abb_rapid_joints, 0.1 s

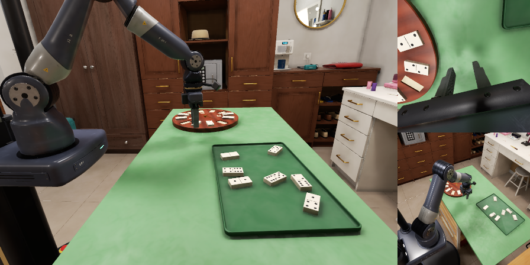R joints -25 44 83 0 53 11, 499 203 66, 0 0 -100, 24 -97 0, 37. Torso joints 505. Base. Camera 583 -564 316, -9 93 -35, 100 8 -4
MoveAbsJ [-24.7,43.7,82.7,0.0,53.5,10.8], vmax, fine, tool0;
g_MoveTo 37.2;
Set_torso [505.0];
Set_base [0.0,0.0,0.0];

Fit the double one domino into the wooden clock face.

MoveAbsJ [-18.0,43.9,82.2,-0.1,53.8,3.6], vmax, fine, tool0;
Set_base [0.0,-0.1,0.0];
